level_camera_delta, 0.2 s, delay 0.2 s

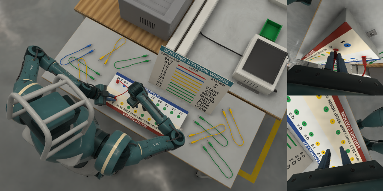R -15 1392 367, 7 99 -7, -72 0 -69, 30. L -163 1433 407, 65 76 1, 0 -1 100, 11. Base. Camera 1511, 1 96 28, 100 -1 0

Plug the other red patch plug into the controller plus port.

R500500500500500500500 L499507501500500501489 B500500500
